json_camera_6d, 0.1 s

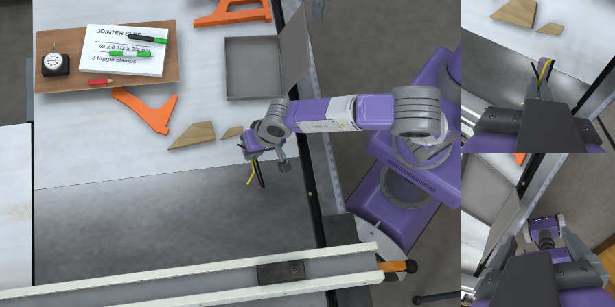R 257 -400 1665, 2 39 92, 61 -73 29, 94. L 52 0 1604, -26 35 90, 92 -18 34, 8. Camera 1588, -2 -39 -92
{"right": {"position": [0.257, -0.400, 1.665], "rotation": [-0.792, -0.558, 0.250, 0.611, -0.735, 0.294], "gripper": 0.094}, "left": {"position": [0.052, 0.000, 1.604], "rotation": [-0.280, -0.919, 0.278, 0.924, -0.179, 0.339], "gripper": 0.008}}

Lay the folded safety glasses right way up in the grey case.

{"right": {"position": [0.257, -0.400, 1.665], "rotation": [-0.791, -0.557, 0.251, 0.611, -0.735, 0.294], "gripper": 0.094}, "left": {"position": [0.049, -0.050, 1.625], "rotation": [-0.375, -0.892, 0.252, 0.923, -0.333, 0.195], "gripper": 0.005}}
